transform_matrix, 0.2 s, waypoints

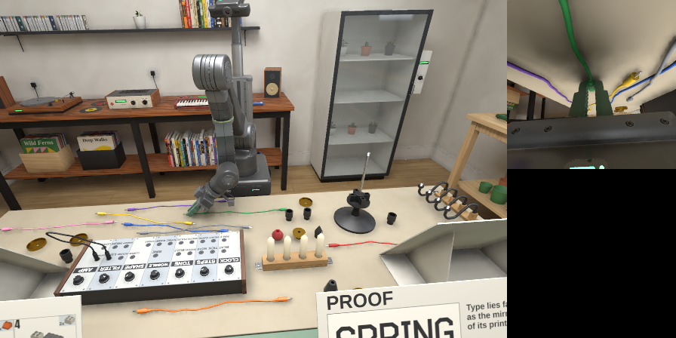R 322 -210 18, 0 -70 -71, 100 0 0, 10. Base. Camera 1155 0 668, -87 4 -49, 6 100 -2
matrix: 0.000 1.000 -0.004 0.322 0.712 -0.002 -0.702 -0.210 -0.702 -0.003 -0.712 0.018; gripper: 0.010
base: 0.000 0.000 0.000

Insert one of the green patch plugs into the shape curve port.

matrix: 0.022 0.999 -0.023 0.321 0.730 -0.032 -0.683 -0.199 -0.684 -0.002 -0.730 0.054; gripper: 0.000
